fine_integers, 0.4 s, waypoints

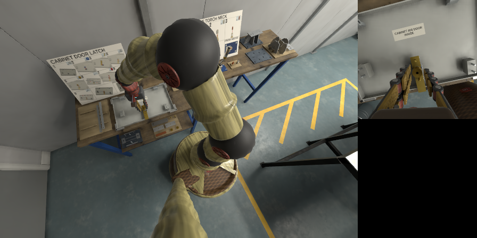R 476 210 65, 0 0 -100, -27 -96 0, 32. Base. Camera 28 168 755, 35 -18 -92, -44 -90 0
47615,21038,6502,31089,-4248,4,3181,0,0,0

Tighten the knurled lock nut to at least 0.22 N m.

47669,21087,6504,29838,9821,-120,3183,-18,-51,0
